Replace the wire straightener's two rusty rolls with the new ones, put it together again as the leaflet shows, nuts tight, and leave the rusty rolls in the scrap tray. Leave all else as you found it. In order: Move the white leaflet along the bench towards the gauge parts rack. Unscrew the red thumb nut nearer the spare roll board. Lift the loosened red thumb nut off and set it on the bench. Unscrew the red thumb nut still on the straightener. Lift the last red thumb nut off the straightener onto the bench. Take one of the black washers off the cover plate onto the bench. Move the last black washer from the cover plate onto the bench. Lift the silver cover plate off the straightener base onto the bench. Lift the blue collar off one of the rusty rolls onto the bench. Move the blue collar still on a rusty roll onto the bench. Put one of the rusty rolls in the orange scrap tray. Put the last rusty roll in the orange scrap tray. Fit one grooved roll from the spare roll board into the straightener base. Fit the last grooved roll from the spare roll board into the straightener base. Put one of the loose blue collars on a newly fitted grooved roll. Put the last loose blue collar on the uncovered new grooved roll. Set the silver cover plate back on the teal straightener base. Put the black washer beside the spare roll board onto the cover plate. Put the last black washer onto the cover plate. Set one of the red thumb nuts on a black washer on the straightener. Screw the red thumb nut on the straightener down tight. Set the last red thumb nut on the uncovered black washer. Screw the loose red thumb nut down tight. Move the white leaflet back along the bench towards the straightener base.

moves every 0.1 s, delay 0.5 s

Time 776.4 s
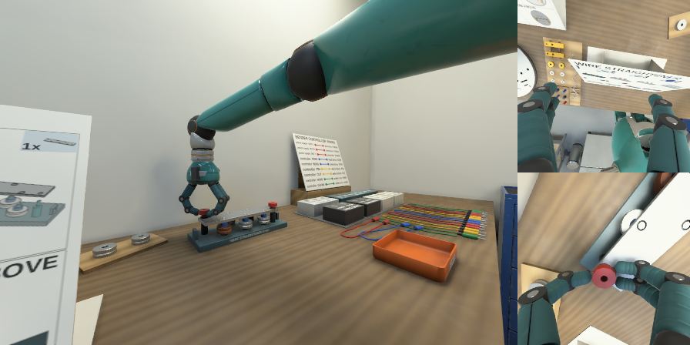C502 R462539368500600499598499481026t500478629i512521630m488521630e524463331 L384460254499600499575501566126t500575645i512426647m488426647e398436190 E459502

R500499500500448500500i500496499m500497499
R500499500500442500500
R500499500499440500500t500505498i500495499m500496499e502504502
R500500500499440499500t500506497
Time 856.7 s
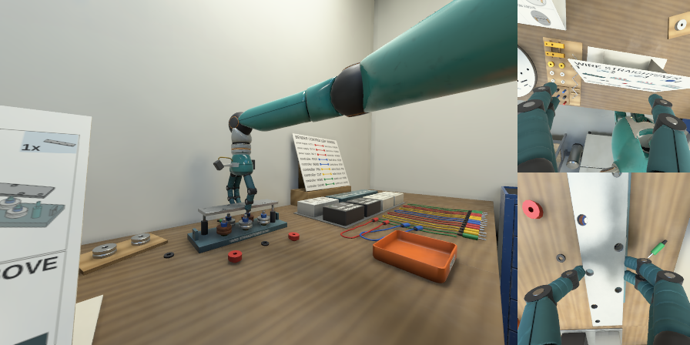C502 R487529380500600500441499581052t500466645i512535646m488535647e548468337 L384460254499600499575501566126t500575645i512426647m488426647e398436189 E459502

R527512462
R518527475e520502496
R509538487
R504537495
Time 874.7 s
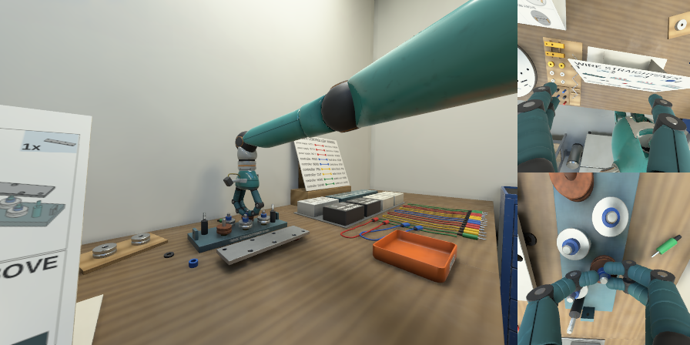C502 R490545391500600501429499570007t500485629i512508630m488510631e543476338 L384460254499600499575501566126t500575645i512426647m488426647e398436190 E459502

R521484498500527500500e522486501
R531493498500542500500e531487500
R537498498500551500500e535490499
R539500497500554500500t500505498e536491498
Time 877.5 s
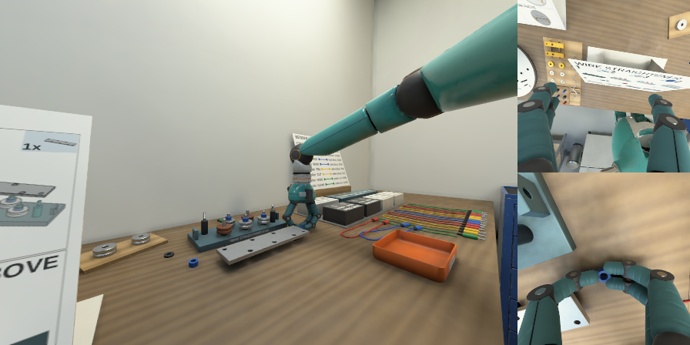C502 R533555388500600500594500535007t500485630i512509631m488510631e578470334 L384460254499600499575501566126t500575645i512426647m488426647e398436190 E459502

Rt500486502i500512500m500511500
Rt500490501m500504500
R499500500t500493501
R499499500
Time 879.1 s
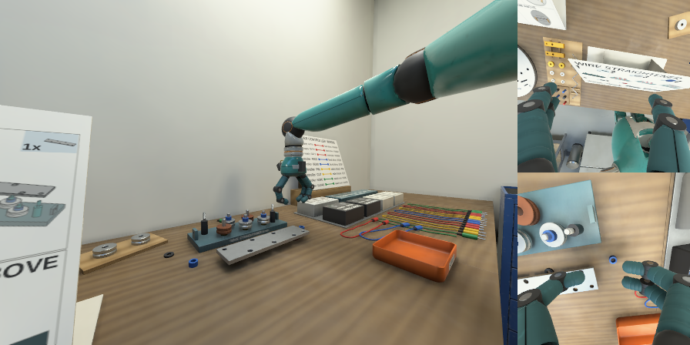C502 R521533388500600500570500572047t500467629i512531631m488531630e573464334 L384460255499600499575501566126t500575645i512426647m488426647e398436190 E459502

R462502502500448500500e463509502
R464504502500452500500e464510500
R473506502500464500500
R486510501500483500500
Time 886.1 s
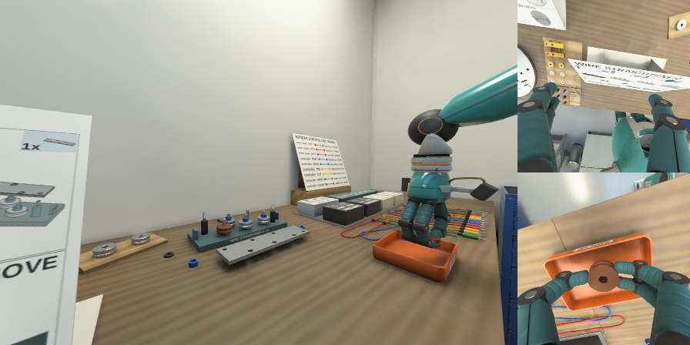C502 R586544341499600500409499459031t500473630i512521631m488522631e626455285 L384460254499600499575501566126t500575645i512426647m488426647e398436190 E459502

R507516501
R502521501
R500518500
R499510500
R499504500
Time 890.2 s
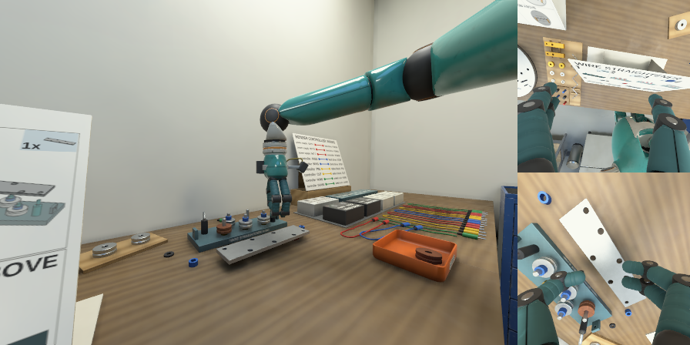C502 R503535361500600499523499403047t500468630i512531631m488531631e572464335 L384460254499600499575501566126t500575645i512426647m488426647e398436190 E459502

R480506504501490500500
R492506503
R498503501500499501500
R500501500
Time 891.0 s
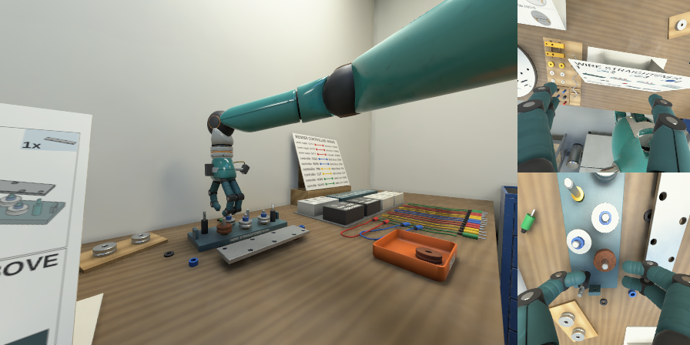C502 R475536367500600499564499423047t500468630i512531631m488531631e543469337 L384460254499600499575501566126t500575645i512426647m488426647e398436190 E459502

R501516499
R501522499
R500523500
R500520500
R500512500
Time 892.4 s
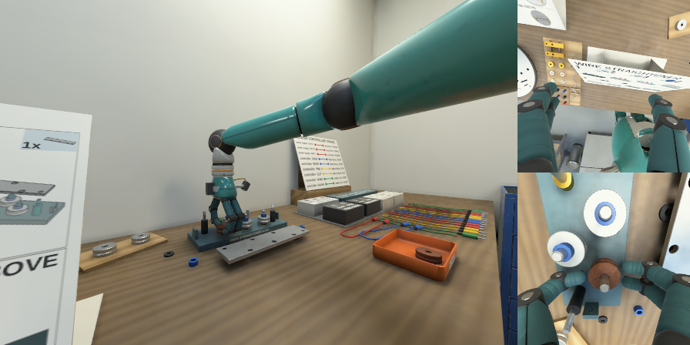C502 R476548367500600499564500423044t500469630i512530631m488530631e543475338 L384460254499600499575501566126t500575645i512426647m488426647e398436190 E459502

Rt500498499i500499499m500499499
Rt500502498i500497498m500498498
Rt500506497i500496497m500497498
Rt500508497i500494497m500495498
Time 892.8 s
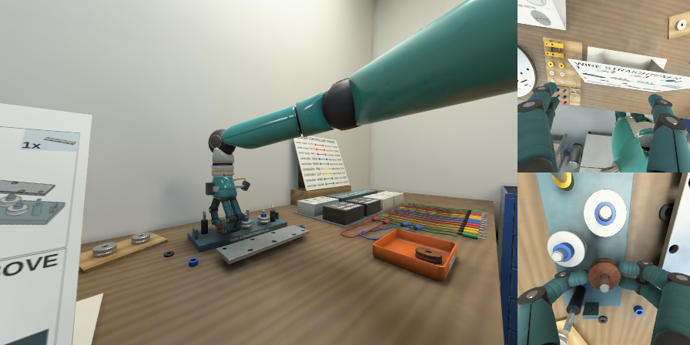C502 R476548367500600499564500423033t500474630i512525632m488524631e543475338 L384460254499600499575501566126t500575645i512426647m488426647e398436190 E459502

hold
Rt500508498i500493498m500494498
R500498500
R500493500t500508497i500492498m500493498
R500486500i500492497
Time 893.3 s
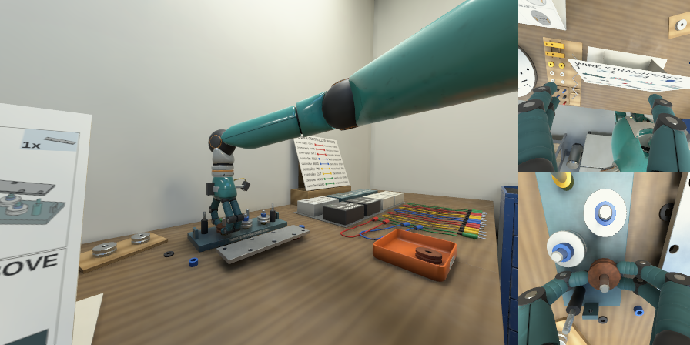C502 R476548367500600499564500423032t500474629i512524630m488522630e543475338 L384460255499600499575501566126t500575645i512426647m488426647e398436190 E459502

R500480500
R500476500e500486498
R501474500
R505473499500501500500
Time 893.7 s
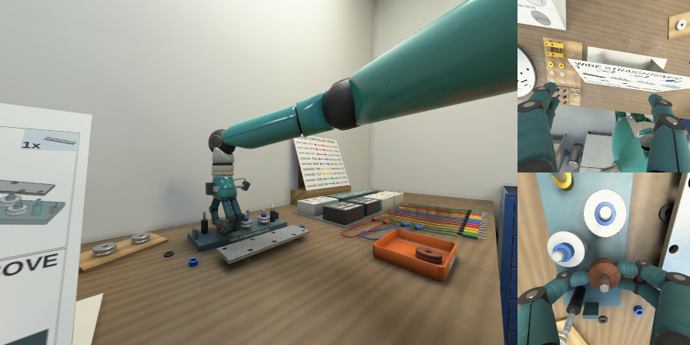C502 R476546367500600499564500423032t500474629i512523631m488522631e543475338 L384460254499600499575501566126t500575645i512426647m488426647e398436190 E459502

R517482496500506499500
R530490494500511500500
R543497491500516500500
R551499489500519500500
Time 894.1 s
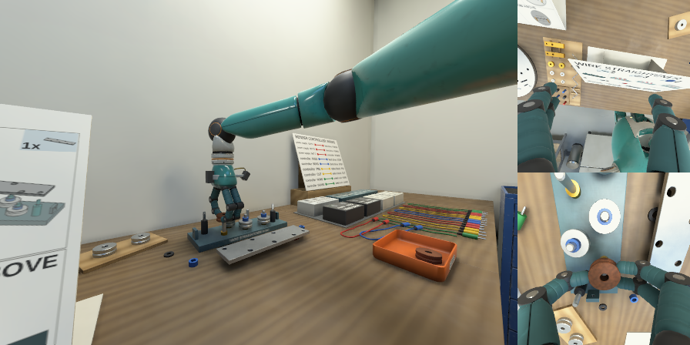C502 R476538367500600500564500423032t500474629i512523631m488522631e544470337 L384460254499600499575501566126t500575645i512426647m488426647e398436189 E459502

R553500488500520500500e551489492
R553500489499520500500
R552499489499520500500
R553499489499520500500
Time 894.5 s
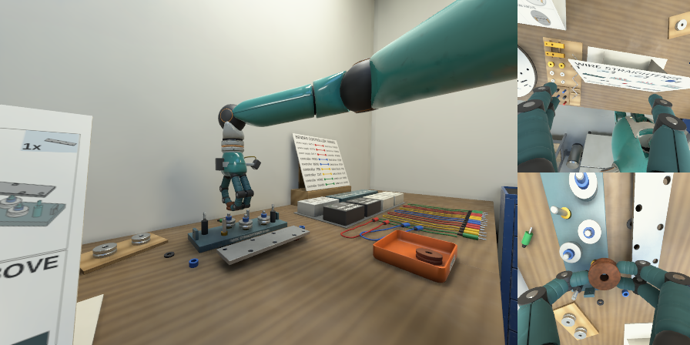C502 R488533365500600500552500415031t500474629i512523631m488522631e557466337 L384460254499600499575501566126t500575645i512426647m488426647e398436190 E459502

R552500488500520500500
R553500488500520500500
R553499488499519499500
R552500489499519499500
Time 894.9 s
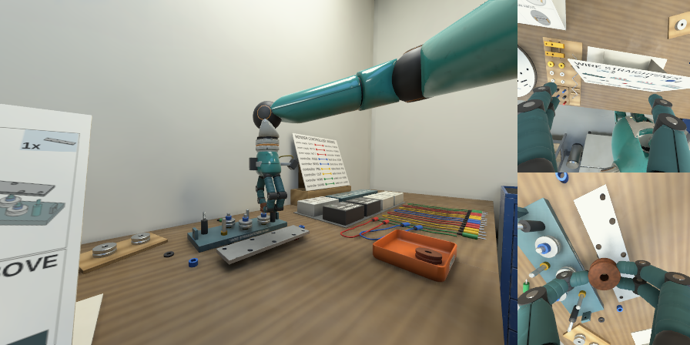C502 R513532359499600500520500402031t500474629i512523631m488522631e580462332 L384460254499600499575501566126t500575645i512426647m488426647e398436190 E459502

R552500489499520500500
R553500489500520500500
R553499488500520500500
R552499488500520500500e529497461
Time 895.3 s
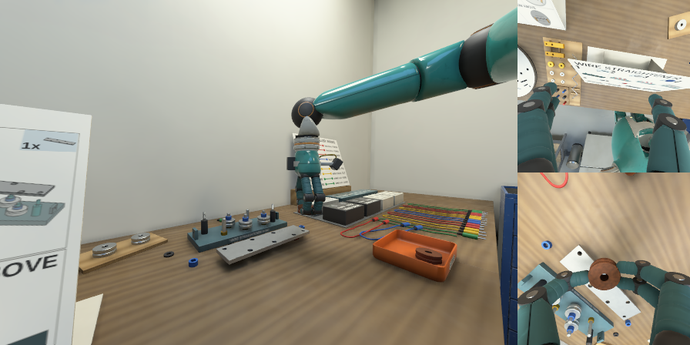C502 R536532354500600500491500400031t500474629i512523631m488522631e599460321 L384460254499600499575501566126t500575645i512426647m488426647e398436190 E459502

R552499489500520500500
R552500489499520499500
R550503489499519499500
R545507491500517500500
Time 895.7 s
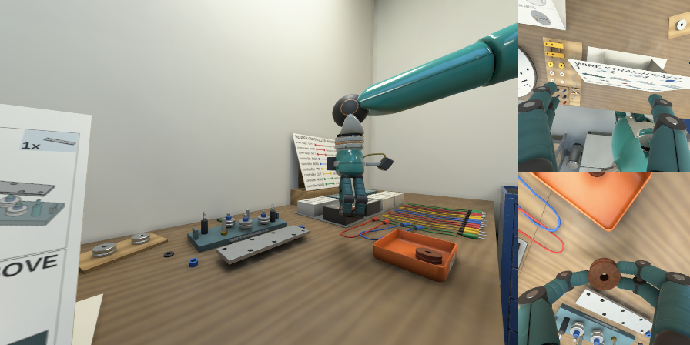C502 R556533350499600500465500406031t500474629i512523631m488522631e615457306 L384460254499600499575501566126t500575645i512426647m488426647e398436190 E459502

R531517493500511500500
R517526496e502502497
R506524499e500504504
R501516500
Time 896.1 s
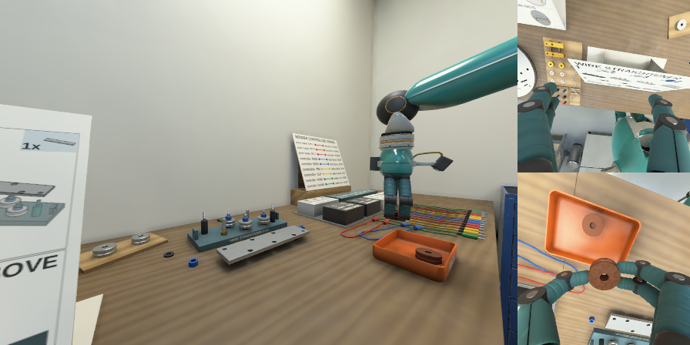C502 R578533345499600500439500421031t500474629i512523631m488522631e624455289 L384460254499600499575501566126t500575645i512426647m488426647e398436190 E459502

R500507500
hold
hold
R500500500
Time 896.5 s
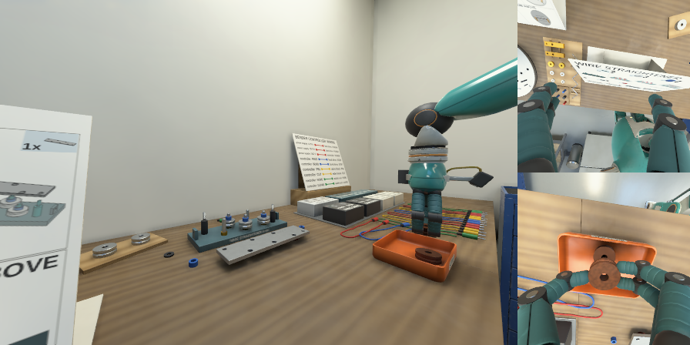C502 R588542343499600500432499427031t500474629i512523631m488522631e626455285 L384460254499600499575501566126t500575645i512426647m488426647e398436190 E459502

hold
hold
hold
R494499505
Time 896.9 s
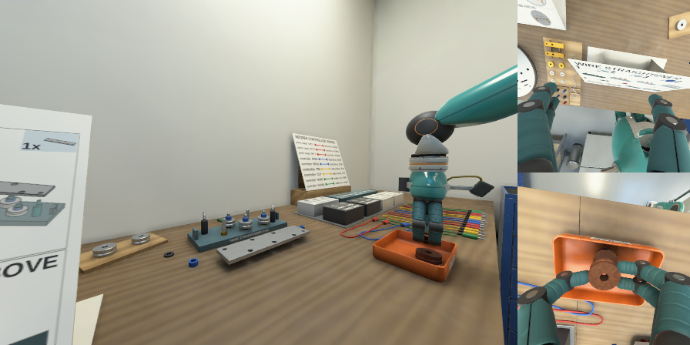C502 R588544343499600500432500427031t500474629i512523631m488522631e626455286 L384460254499600499575501566126t500575645i512426647m488426647e398436190 E459502

R489500511
R485504517
R483509518
R489516512
R496520504
R500516500
R500510499
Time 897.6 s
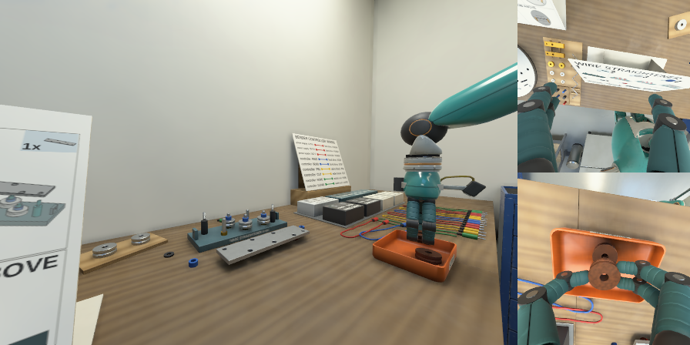C502 R585544346499600500432499427031t500474629i512523631m488522631e623456292 L384460254499600499575501566126t500575645i512426647m488426647e398436190 E459502

R500504500
hold
hold
Rt500505498i500494498m500495498
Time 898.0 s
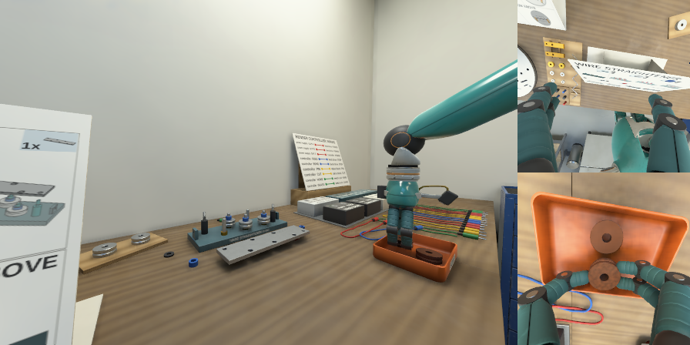C502 R581552351500600500432499427031t500474629i512523631m488522631e620457298 L384460254499600499575501566126t500575645i512426647m488426647e398436190 E459502

Rt500502499i500498499m500498499
Rt500499500i500501500m500501500
Rt500498500i500502500m500502500
Rt500497500i500503500m500504500
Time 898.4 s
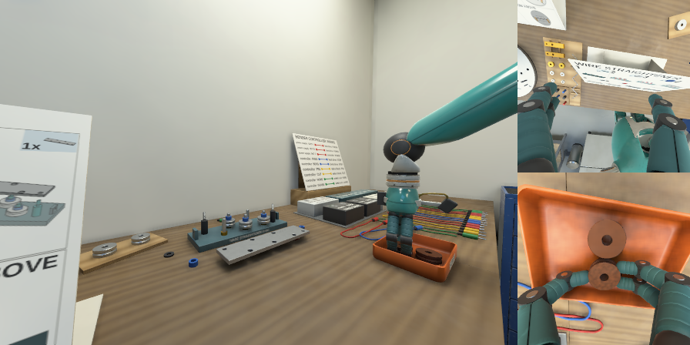C502 R581553351499600500432499427032t500474629i512523631m488522631e620457299 L384460254499600499575501566126t500575645i512426647m488426647e398436190 E459502

Rt500496500i500504500m500505500
Rt500495500i500506500m500507500
Rt500497500
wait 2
Ri500500499
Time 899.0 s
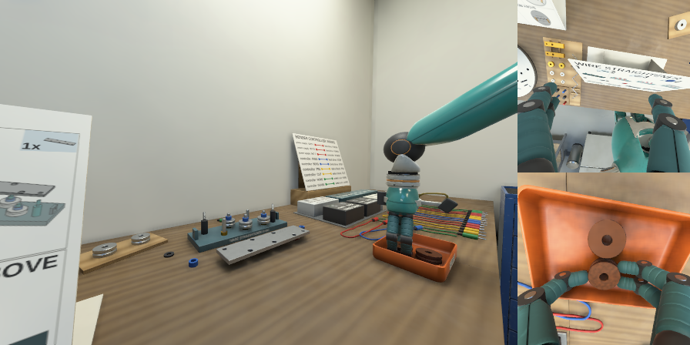C502 R581553351499600500432499427037t500471630i512526631m488525631e620457299 L384460254499600499575501566126t500575645i512426647m488426647e398436190 E459502

R500499500
R500495500
R500484500
R499472500
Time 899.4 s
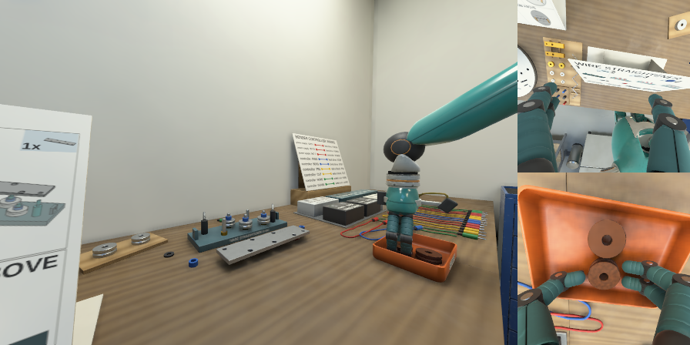C502 R581553351499600500432499427047t500468630i512531631m488531631e620457299 L384460254499600499575501566126t500575645i512426647m488426647e398436190 E459502

R497460500e508500486
R494453501e507501488
R480458504e499501502
R466469507
R454483510
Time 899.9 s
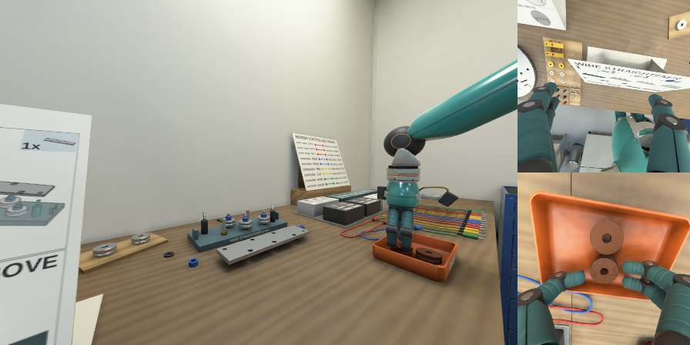C502 R580544351499600500432500427047t500468630i512531630m488531631e621456296 L384460254499600499575501566126t500575645i512426647m488426647e398436190 E459502

R448494511
R446500511500501500500
R446501511
R446500510
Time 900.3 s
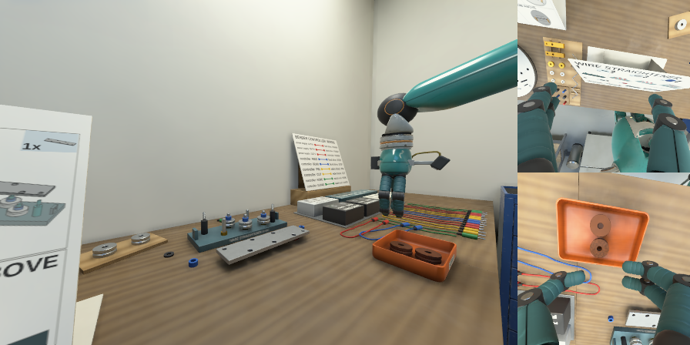C502 R572529352499600500432500427047t500468630i512531630m488531631e621456296 L384460255499600499575501566126t500575645i512426647m488426647e398436190 E459502

R446500510
R446500510
R446500510e457503527
R446500510e455501525
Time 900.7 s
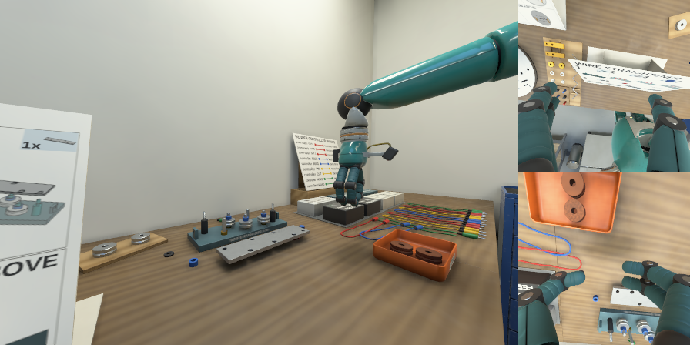C502 R550527357500600500431499427047t500468630i512531630m488531631e609458312 L384460254499600499575501566126t500575645i512426647m488426647e398436190 E459502

R446500511
R447501510
R447499510
R447500510
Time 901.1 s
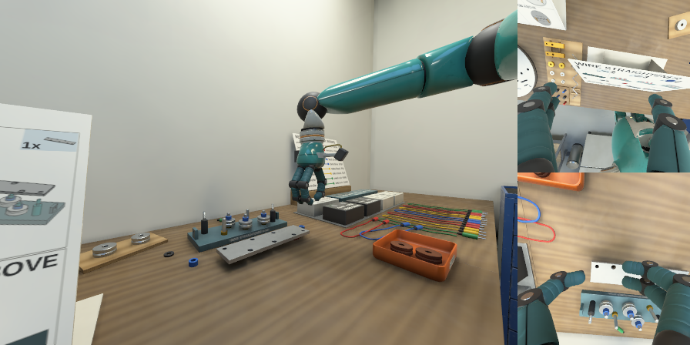C502 R526528361500600499431499427047t500468630i512531630m488531631e592460326 L384460254499600499575501566126t500575645i512426647m488426647e398436190 E459502

R447500510
R451500509501500500500
R458500508e457503500
R471500506
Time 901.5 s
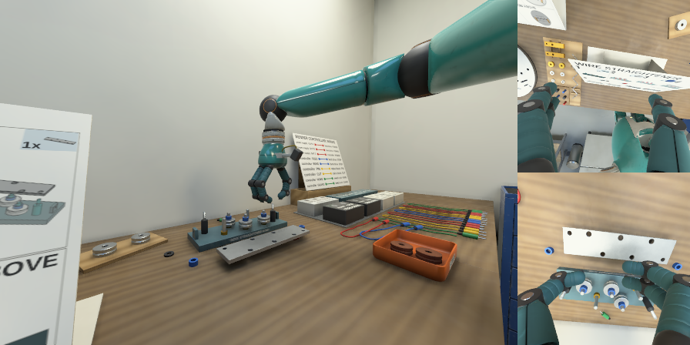C502 R503527365500600499431499427047t500468630i512531630m488531631e571462335 L384460254499600499575501566126t500575645i512426647m488426647e398436190 E459502

R483499504
R493501501
hold
hold
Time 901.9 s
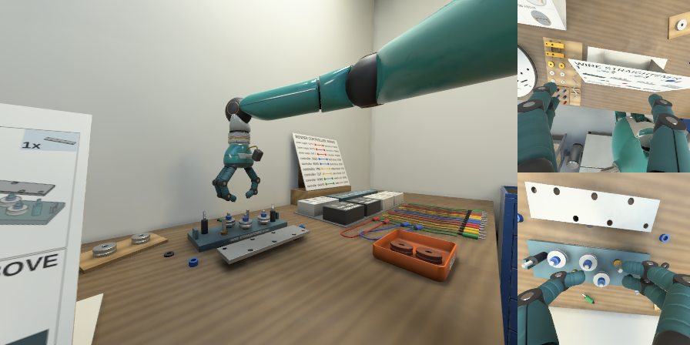C502 R482528369500600499431499427047t500468630i512531630m488531631e550465337 L384460254499600499575501566126t500575645i512426647m488426647e398436190 E459502

hold
B500500501
B500502510
B500504525
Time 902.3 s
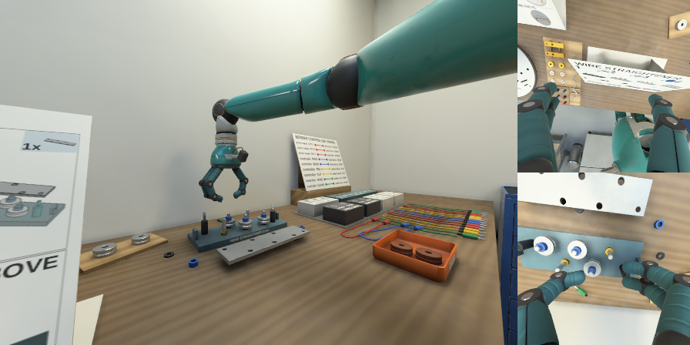C502 R477528370500600500431500427047t500468630i512531630m488531631e545466337 L384460254499600499575501566126t500575645i512426647m488426647e398436190 E459502

B500507543
R498499499 B500509556
B500511564
B500511565
B500510561
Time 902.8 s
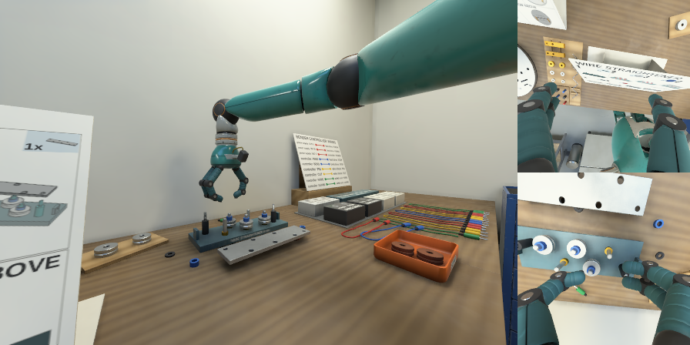C502 R478528370499600500431499427047t500468630i512531630m488531631e545465336 L384460255499600499575501566126t500575645i512426647m488426647e398436189 E459502

B500508551
B500506536
B500503517
hold
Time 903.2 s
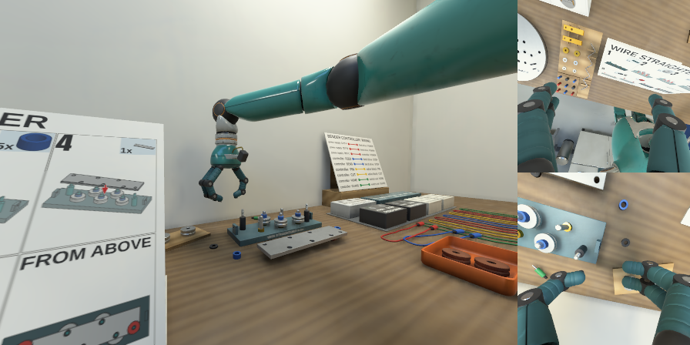C502 R477528370500600500431499427047t500468630i512531630m488531631e541466337 L384460254499600499575501566126t500575645i512426647m488426647e398436186 E459502

hold
hold
hold
hold
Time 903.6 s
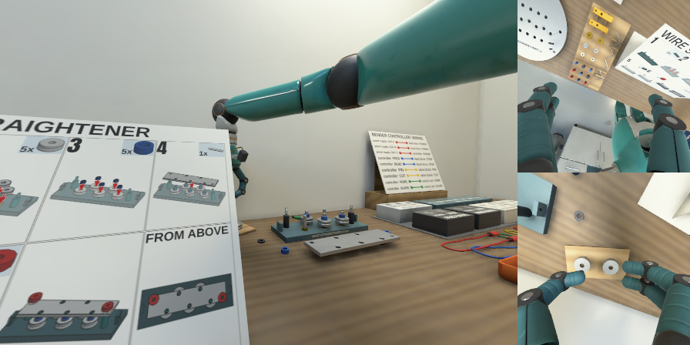C502 R477528370500600500431500427047t500468630i512531630m488531631e544466337 L384460254499600499575501566126t500575645i512426647m488426647e398436189 E459502

hold
hold
R494501504500488500500
R487503508500476500500
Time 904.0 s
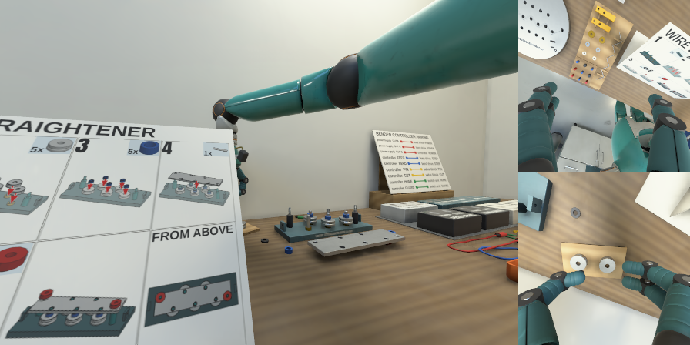C502 R477528370500600500431500427047t500468630i512531630m488531631e545465337 L384460254499600499575501566126t500575645i512426647m488426647e398436189 E459502

R482513511500473500500
R483523512500476500500
R489532507500486500500
R496535503500495500500
